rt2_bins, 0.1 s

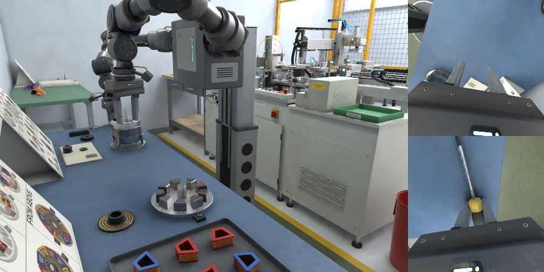R 417 -329 15, 0 0 -100, 26 -97 0, 27. L 440 269 174, 1 0 -100, 89 46 1, 50. Base. Camera 595 1175 390, -40 -87 -30, -91 42 -1

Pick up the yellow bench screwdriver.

0 128 128 128 128 128 128 255 128 128 128 128 128 128 140 128 128 128
